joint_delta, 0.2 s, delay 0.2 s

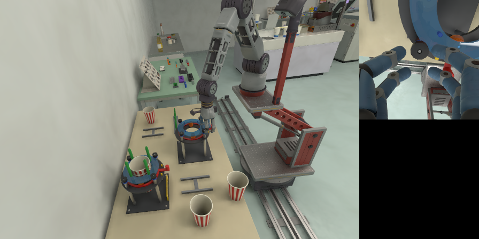R joints -41 34 117 0 29 123, 602 320 212, 1 1 -100, 13 -99 0, 35, tips 17 -25 146, 18 25 146, -18 21 146, -18 -21 146. Torso joints 501. Base. Camera 739 1102 830, 1 -83 -56, -99 6 -11

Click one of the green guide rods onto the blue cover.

R521472500500528501499t501501500i500500500m500503500r500497501
